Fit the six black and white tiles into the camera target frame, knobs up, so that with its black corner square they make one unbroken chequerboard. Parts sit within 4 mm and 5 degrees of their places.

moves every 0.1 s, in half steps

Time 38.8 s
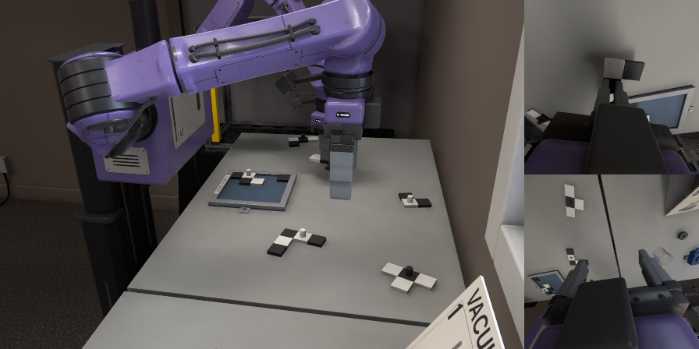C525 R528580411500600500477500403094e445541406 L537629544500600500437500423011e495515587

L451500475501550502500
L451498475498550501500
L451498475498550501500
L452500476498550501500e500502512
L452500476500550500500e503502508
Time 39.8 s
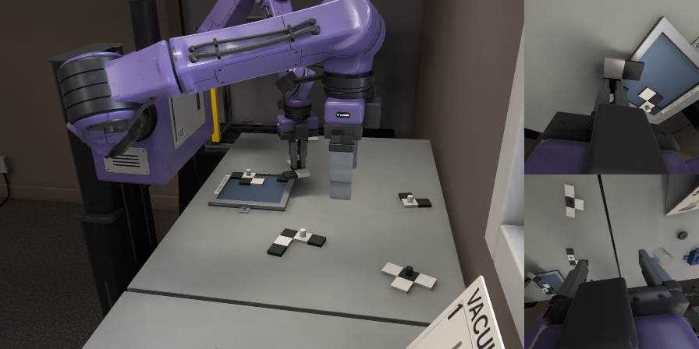C525 R528580411500600500476500403094e445541406 L517628533500600500401500485011e494515589

L452500474500550500500
L453504475500550500500
L454508477498548501500
L458520479499542503500
L465530482499536503500
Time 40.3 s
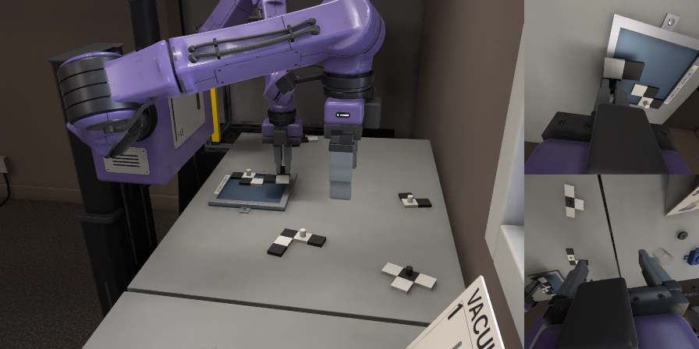C525 R528580411500600500477500403094e445541406 L507630528500600500402500519011e496516587

L475540487500526500500
L483544492500516500500
L492532495
hold
hold
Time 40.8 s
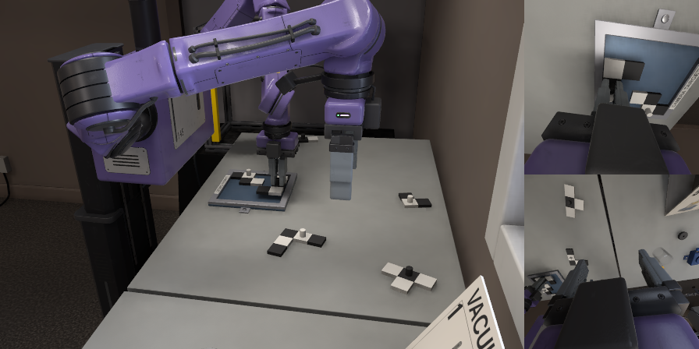C525 R528580411500600500477500403094e445541406 L505637526499600500404499528011e499518581

hold
L498502501
L500506500
L500510500500502500500
L500512500
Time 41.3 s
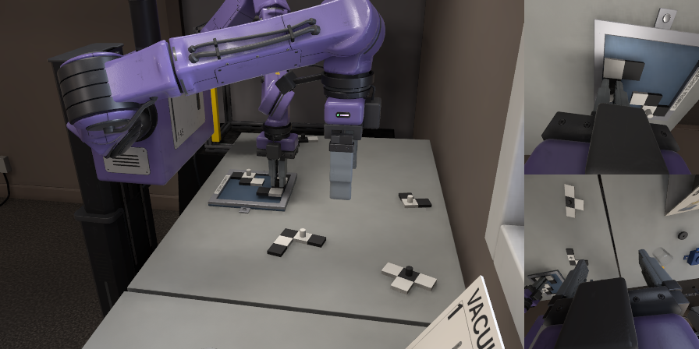C525 R528580411500600500477500403094e445541406 L504638527499600500404499528011e499518580

L501512502
L501512502
L504508502
L503506501
hold
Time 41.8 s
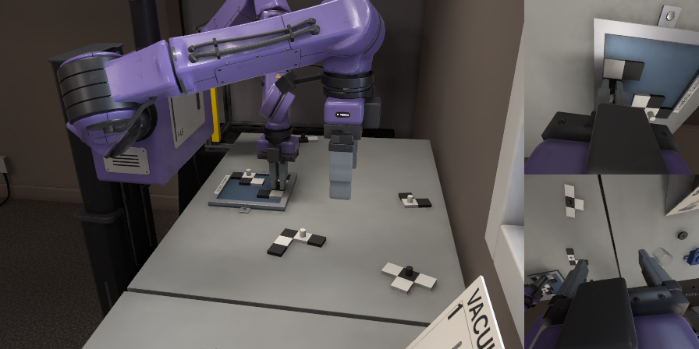C525 R528580411500600500477500403094e445541406 L505640527499600500404499529011e500519579

hold
hold
L503504501500500500510
L503504501500500500508
L501498502
L502474506
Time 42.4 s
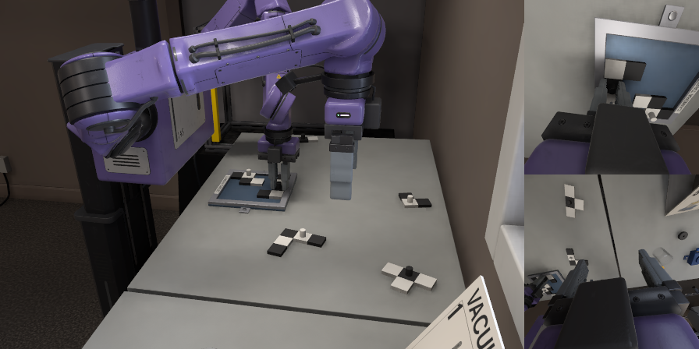C525 R528580411500600500477500403094e445541406 L505640527500600500404500529019e500519579

L505452516500500500516e487484551
L519438545e482482587
L532444579e478488614
L544462610e478496628
L548478623e474508630
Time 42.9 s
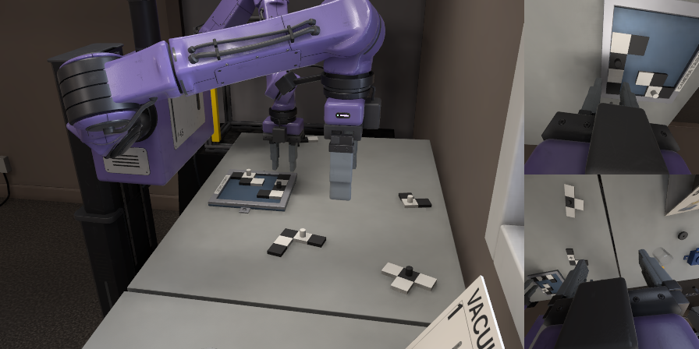C525 R528580411500600500477500403094e445541406 L510630537500600500404500529035e496517596

L548492631e471516625
L546498632502500499500e463522621
L543500634e455528619
L538500630e449530609
L526502604e456526583
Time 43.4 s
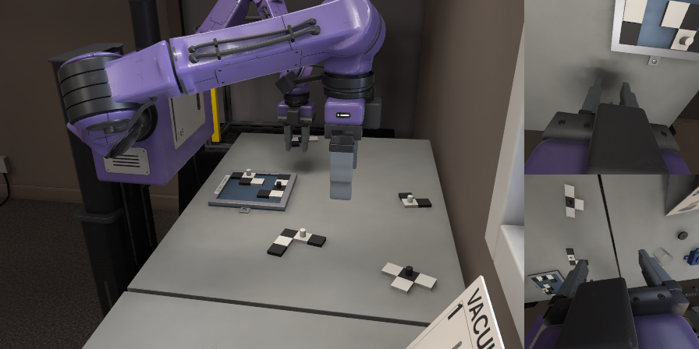C525 R528580411500600500477500403094e445541406 L519629564500600499404500529035e488522623

L518502572
L510502546
L508500535
L507500533
L507500533
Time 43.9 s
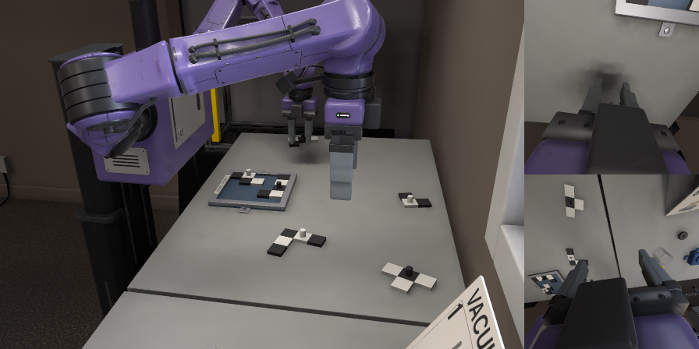C525 R528580411500600500476500403094e445541406 L522629576500600500404500529035e483525631

L502500532501500502500e487556561
L502500532e492632610
L504500533e490712637
L510500538e480760624
L512500545
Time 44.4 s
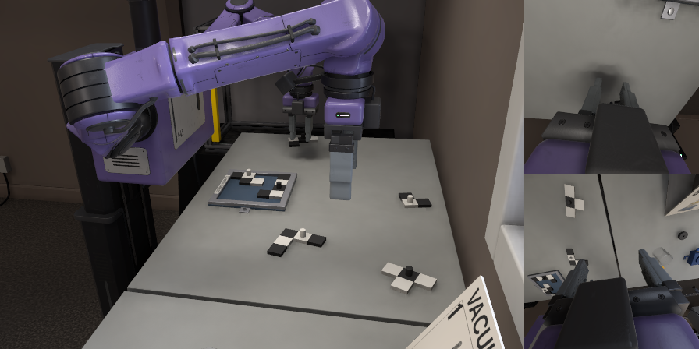C525 R528580411500600500476500403094e445541406 L522629582499600500404499529035e480553651

L511500547e465730539
L509502547e463676512
L506502546503500498500e462622500
L506502558e455580500
L509502584e437566502
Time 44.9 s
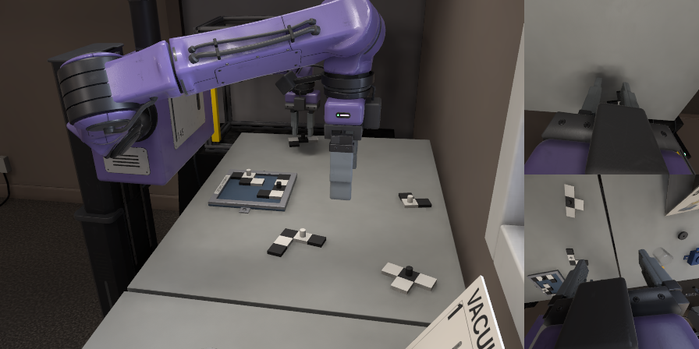C525 R528580411500600500476500403094e445541406 L525629591500600500404500529035e472589656

L511506609e425558501
L511512617e422556497
L506520606
L504530581
L502532556e464528492
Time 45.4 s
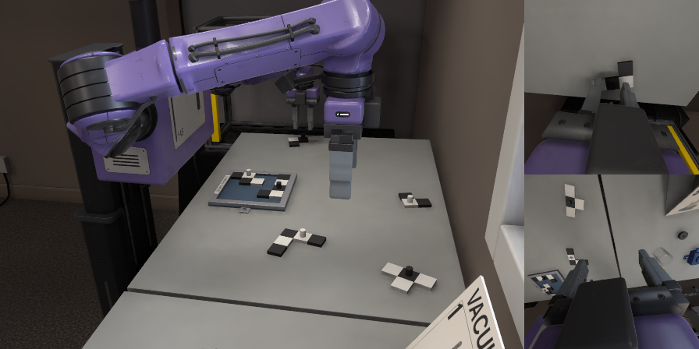C525 R528580411500600500477500403094e445541406 L526632613500600500404500529035e458601655

L502524529
hold
hold
hold
L498516501
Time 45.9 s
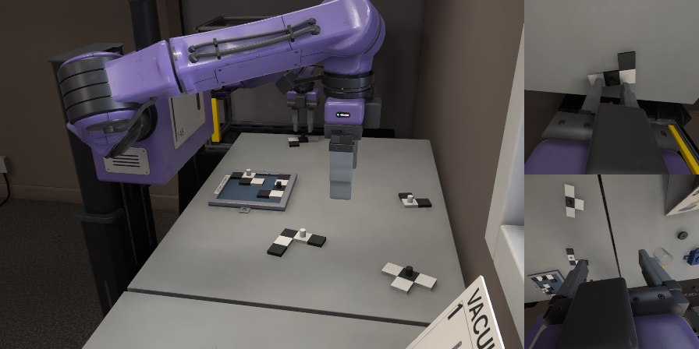C525 R528580411500600500476500403094e445541406 L527635617500600501404500529035e456603654

L497530502
L497538502
L498534501
L500522500
hold
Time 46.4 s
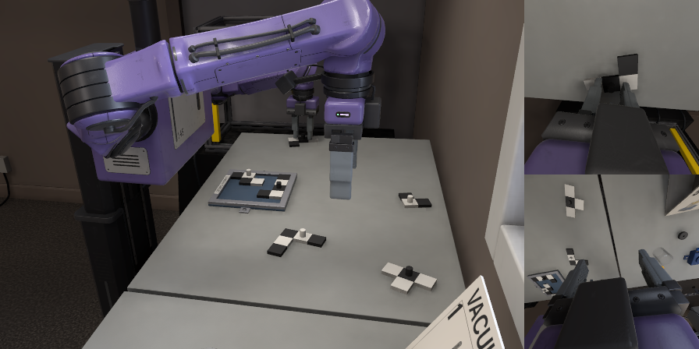C525 R528580411500600500477500403094e445541406 L526641617500600501404499529035e454607652

hold
L500500500500500500464
hold
hold
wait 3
L500472496
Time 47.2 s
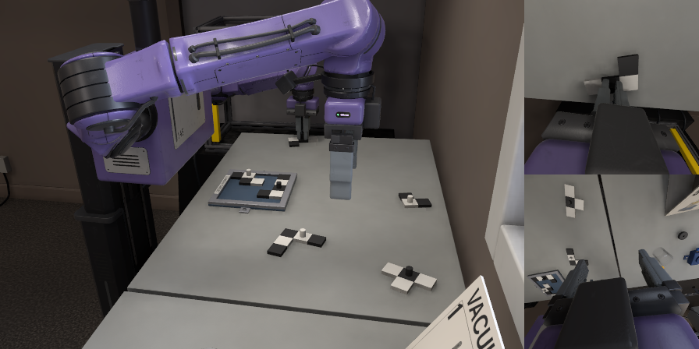C525 R528580411500600500477500403094e445541406 L526641617500600501404499529011e453607652

L501446490500506500500
L503430467500518500500e537450521
L505432445500532500500e552444519
L507450426498542501500e561432518
L508470419498548501500e562424515
